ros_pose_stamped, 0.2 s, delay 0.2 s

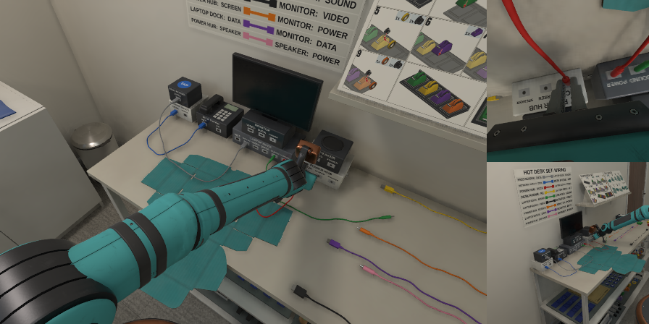R 824 16 859, 76 11 -65, -15 99 0, 11. Camera 226 -213 1555, 53 43 -73, 66 -76 3
pose: {position: {x: 0.8237, y: 0.0161, z: 0.8587}, orientation: {x: -0.065, y: 0.905, z: 0.033, w: 0.420}}
gripper: {position: 0.0106}

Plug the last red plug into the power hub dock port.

pose: {position: {x: 0.8357, y: 0.0180, z: 0.8584}, orientation: {x: -0.065, y: 0.904, z: 0.033, w: 0.420}}
gripper: {position: 0.0000}
